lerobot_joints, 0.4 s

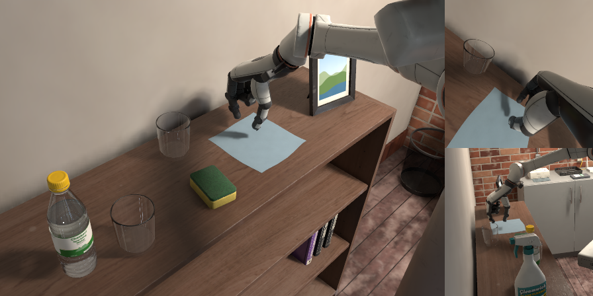R joints -24 10 99 11 45 -49, 593 320 998, 0 0 -100, 67 74 0, 24, tips 21 35 177, 22 98 178, 9 62 106, -14 57 94, -30 56 85. Torso joints 423. Camera -340 378 1631, 79 0 -62, 3 -100 3
{"j1.pos": -24.2, "j2.pos": 10.1, "j3.pos": 98.7, "j4.pos": 11.1, "j5.pos": 44.9, "j6.pos": -49.0, "grip.pos": 17, "thumb_x.pos": 21.3, "thumb_y.pos": 34.9, "thumb_z.pos": 176.7, "index_x.pos": 21.6, "index_y.pos": 98.0, "index_z.pos": 177.6, "middle_x.pos": 9.0, "middle_y.pos": 61.6, "middle_z.pos": 105.9, "ring_x.pos": -14.1, "ring_y.pos": 57.5, "ring_z.pos": 93.9, "little_x.pos": -30.4, "little_y.pos": 55.8, "little_z.pos": 84.9, "t1.pos": 423.0}

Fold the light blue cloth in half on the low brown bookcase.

{"j1.pos": -24.2, "j2.pos": 10.9, "j3.pos": 98.8, "j4.pos": 12.6, "j5.pos": 43.8, "j6.pos": -50.3, "grip.pos": 17, "thumb_x.pos": 21.6, "thumb_y.pos": 35.0, "thumb_z.pos": 177.2, "index_x.pos": 21.2, "index_y.pos": 98.4, "index_z.pos": 177.6, "middle_x.pos": 8.9, "middle_y.pos": 61.6, "middle_z.pos": 105.9, "ring_x.pos": -14.1, "ring_y.pos": 57.5, "ring_z.pos": 94.1, "little_x.pos": -30.0, "little_y.pos": 55.5, "little_z.pos": 85.3, "t1.pos": 423.0}
